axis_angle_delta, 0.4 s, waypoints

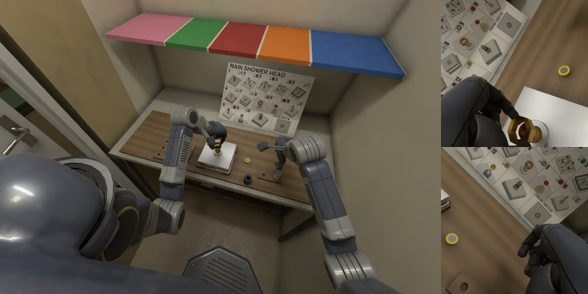R 521 -29 143, 0 -1 -100, 97 25 0, 32, tips 16 14 108, 16 79 109, 6 44 74, -10 40 66, -21 39 60. L 518 218 112, 0 0 -100, -87 50 0, 20, tips 15 -21 124, 15 -68 125, 6 -45 62, -11 -43 56, -22 -42 51. Camera 102 30 689, 56 24 -79, 39 -92 0

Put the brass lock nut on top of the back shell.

right position: 0.0 0.0 0.0; rotation: -0.16 -0.10 -0.98 0.5; gripper: 3.2; thumb: 0.0 0.0 0.0; index: 0.0 0.0 0.0; middle: 0.0 0.0 -0.1; ring: 0.0 0.0 0.0; little: 0.0 0.0 0.0
left position: 0.0 0.0 -0.2; rotation: 0.49 0.34 -0.80 0.6; gripper: 0.5; thumb: 0.1 -0.9 -0.2; index: 0.1 1.1 -0.3; middle: 0.0 0.1 0.1; ring: 0.1 0.1 0.0; little: 0.1 0.0 0.0
